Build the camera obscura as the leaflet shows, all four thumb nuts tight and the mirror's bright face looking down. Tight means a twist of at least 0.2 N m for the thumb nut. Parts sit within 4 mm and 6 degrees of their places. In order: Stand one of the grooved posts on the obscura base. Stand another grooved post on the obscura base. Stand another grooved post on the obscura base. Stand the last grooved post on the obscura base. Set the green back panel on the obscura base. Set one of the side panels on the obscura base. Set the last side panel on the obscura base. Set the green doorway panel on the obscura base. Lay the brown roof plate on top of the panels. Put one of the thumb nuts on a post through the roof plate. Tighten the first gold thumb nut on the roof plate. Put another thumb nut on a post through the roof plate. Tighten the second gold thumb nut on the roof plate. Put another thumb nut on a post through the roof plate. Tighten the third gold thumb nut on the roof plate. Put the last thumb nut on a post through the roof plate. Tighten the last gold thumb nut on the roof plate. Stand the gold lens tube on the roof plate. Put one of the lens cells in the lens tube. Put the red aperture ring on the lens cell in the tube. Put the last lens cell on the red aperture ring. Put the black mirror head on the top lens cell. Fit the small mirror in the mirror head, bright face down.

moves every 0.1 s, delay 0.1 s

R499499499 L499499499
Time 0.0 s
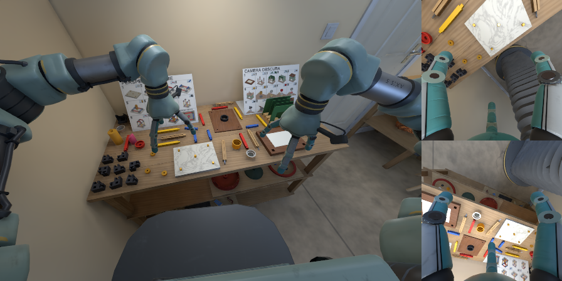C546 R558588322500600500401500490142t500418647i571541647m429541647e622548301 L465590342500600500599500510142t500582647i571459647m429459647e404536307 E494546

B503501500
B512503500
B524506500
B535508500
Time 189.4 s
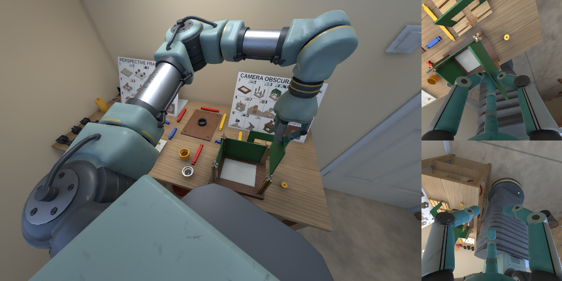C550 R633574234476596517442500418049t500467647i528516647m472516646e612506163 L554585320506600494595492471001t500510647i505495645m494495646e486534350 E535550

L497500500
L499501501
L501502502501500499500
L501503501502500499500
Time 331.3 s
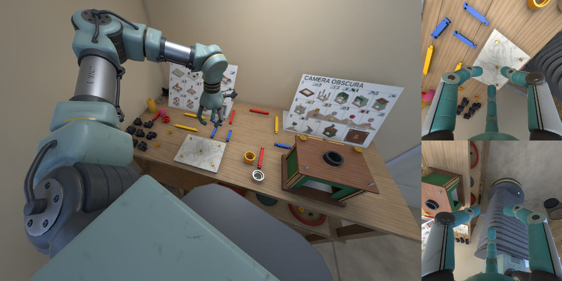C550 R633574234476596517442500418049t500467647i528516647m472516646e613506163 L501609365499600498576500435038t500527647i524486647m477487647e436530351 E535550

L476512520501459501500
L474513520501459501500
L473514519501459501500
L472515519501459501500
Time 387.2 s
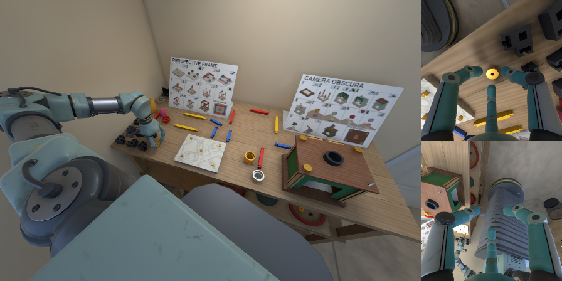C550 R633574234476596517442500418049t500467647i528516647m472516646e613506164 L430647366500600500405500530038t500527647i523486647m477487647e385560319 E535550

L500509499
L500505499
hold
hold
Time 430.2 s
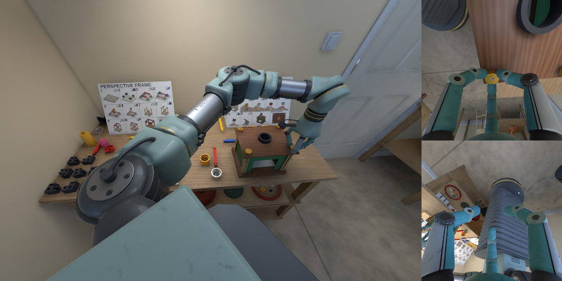C545 R629575199481596522423500436049t500467647i528516647m472516646e591507136 L586611348499600500461500592020t500518646i516491646m484491646e515550353 E550545

L499498500500577500500
L499498500500577500500
L499498500499577499500
L499498500499576500500
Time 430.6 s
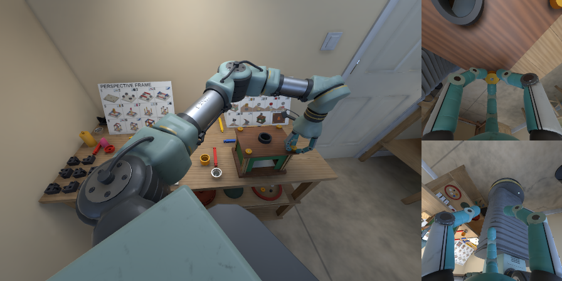C545 R629575199481596522423500436049t500467647i528516647m472516646e591507136 L586611348499600500544500590020t500518646i516491646m484491646e516546353 E550545

L499498500499576500500
L499498500500576500500
L498498500500577499500
L498498500500577499500
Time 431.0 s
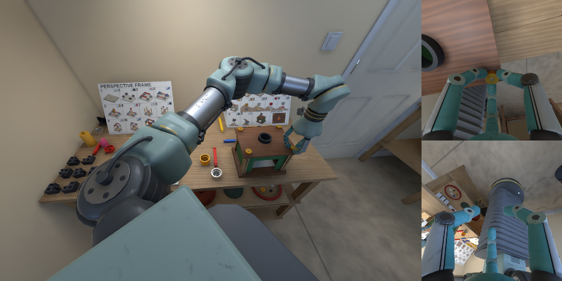C545 R629575199481596522423500436049t500467647i528516647m472516646e591507136 L586611348499600500596501526020t500518645i516491646m484491646e516543352 E550545

L498498500500577499500
L498498500500576500500
L498498500500576500500
L498498500500576500500
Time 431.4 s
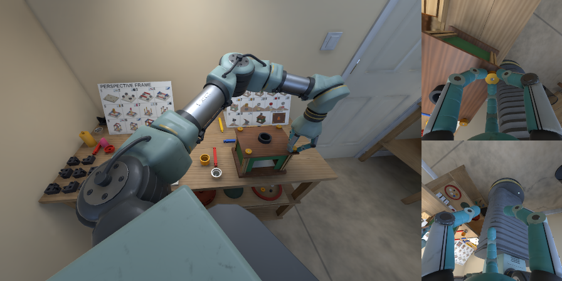C545 R629575199481596522423500436049t500467647i528516647m472516646e591507136 L586611348500600500583500444020t500518646i515491646m484492646e516541352 E550545

L498498500500577500500i490508494m512504494
L497498499500577500500
L497498499500577500500
L497498499499576500500
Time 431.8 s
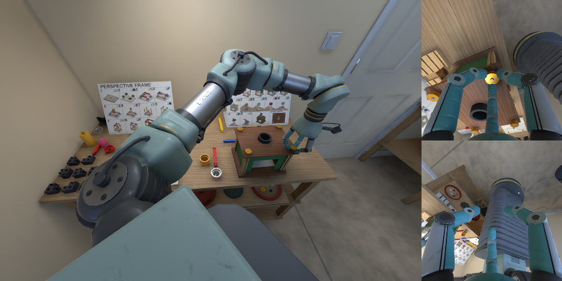C545 R629575199481596522423500436049t500467647i528516647m472516646e591507136 L586611348500600500513500401020t500518646i515491646m484493646e516539351 E550545

L497498500500577500500
L498498500500573500500i492512494m513499495
L499498500500553500500t500493497i493515494m513496496
L499498500500530500500i494517494m514494496
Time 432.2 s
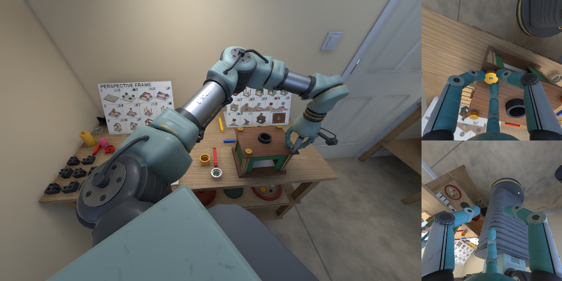C545 R629575199481596522423500436049t500467647i528516647m472516646e591507136 L586611348500600500436500423019t500517645i513486646m484497645e516538351 E550545

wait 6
L499498499
hold
hold
Lt500496498i496506497m506500498
Lt500501500i500500501m501500500
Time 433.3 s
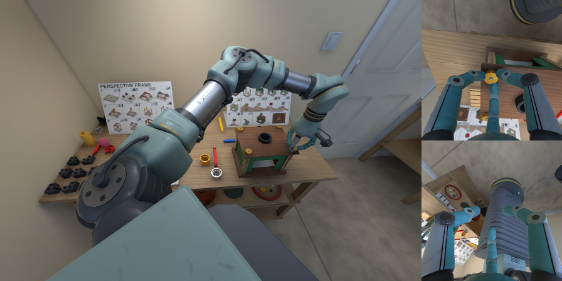C545 R629575199481596522423500436049t500467647i528516647m472516646e591507136 L586611348500600500424500435020t500518645i513486646m484497645e516538350 E550545

L499498499t500502500i502500500m499499500
L499498499t500503500i504500500m498497500
Lt500503500i504499500m498496500
Lt500502500i503499500
hold
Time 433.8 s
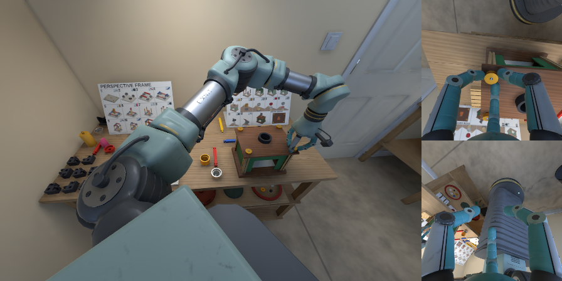C545 R629575199481596522423500436049t500467647i528516647m472516646e591507136 L586611348500600500424500435026t500521645i515485646m480496646e517537350 E550545

hold
L498499500500490500500
L498499500500473500500
L498499500500456500500
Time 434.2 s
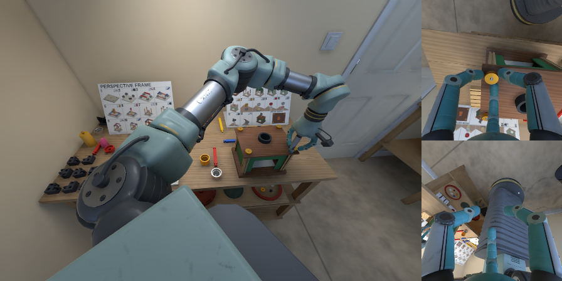C545 R629575199481596522423500436049t500467647i528516647m472516646e591507136 L586611348500600500425500434028t500522645i517484646m480494646e516537350 E550545

L498499500500446500500
L498499500500452500500t500498501i499507500m506497500
L498499500500468500500m506497501
Lt500497501i498506500m505498501
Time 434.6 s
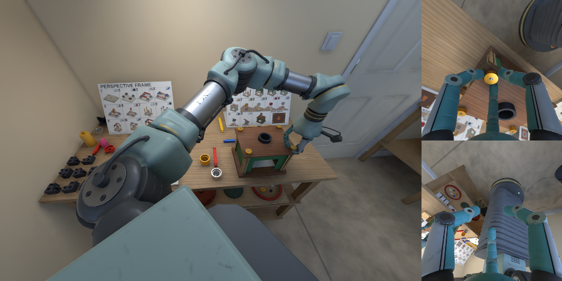C545 R629575199481596522423500436049t500467647i528516647m472516646e591507136 L586611348500600500467500406027t500521646i517485646m481493646e516538351 E550545

Lt500496500i501501500m500498500
Lt500498499i497503498m504502498
Lt500493496i489507494m511506494
Lt500488494i482511490m518511490
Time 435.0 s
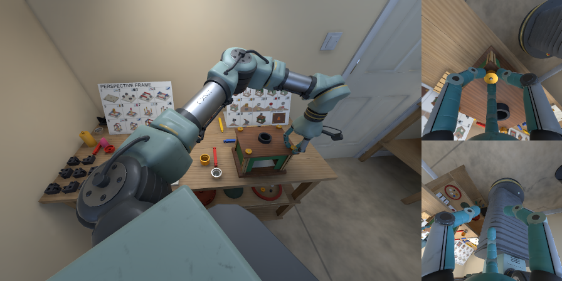C545 R629575199481596522423500436049t500467647i528516647m472516646e591507136 L586611348500600500480500402023t500519647i518489647m484491647e516538351 E550545

Lt500486493i480511489m519511488
Lt500487494m519510489
hold
L499498500500507500500
L499498500500518500500
L499498500500529500500
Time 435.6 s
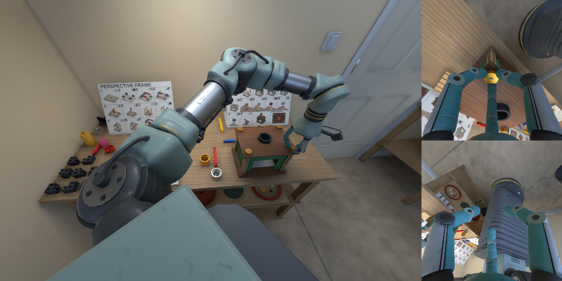C545 R629575199481596522423500436049t500467647i528516647m472516646e591507136 L586611348500600500478500402019t500518645i516491646m485492646e516538351 E550545

L499498500500536499500t500492496i488507494m513506493
L499498500500539499500m514504493
L499498500500540500500i490510494m516502493
L499498500500533500500t500491496i490512494m518501493
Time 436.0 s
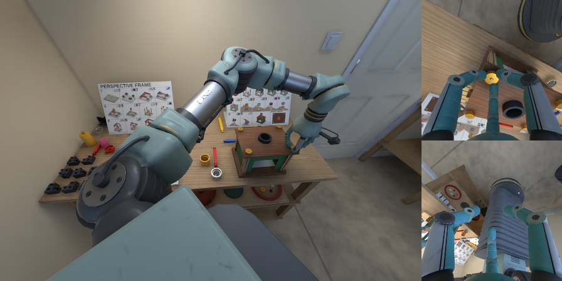C545 R629575199481596522423500436049t500467647i528516647m472516646e591507136 L586611348500600500446500416019t500517645i513488645m483496646e516538350 E550545

L499498499500521500500t500490495i489515492m520500492
Lt500488495i489518491m522499491
Lt500488494i489519490m524498490
Li489520490m524497490
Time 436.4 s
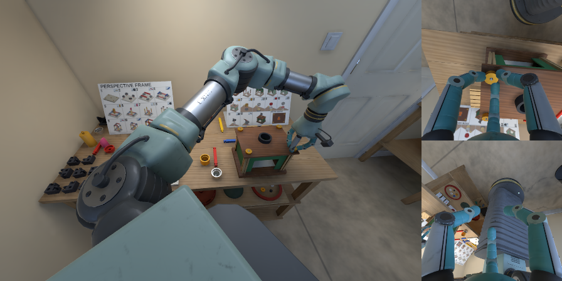C545 R629575199481596522423500436049t500467647i528516647m472516646e591507136 L586611348500600500424500435019t500517645i512486645m483498645e517537350 E550545

Li490521490m525496490
Lt500491496i489514492m519500492
Lt500497499i497506498m506500498
Lt500501500i501500500m499500500
Lt500502500i502499500m499498500
Lt500503500i504499500m498497500
Lt500504500i504498500m498497500
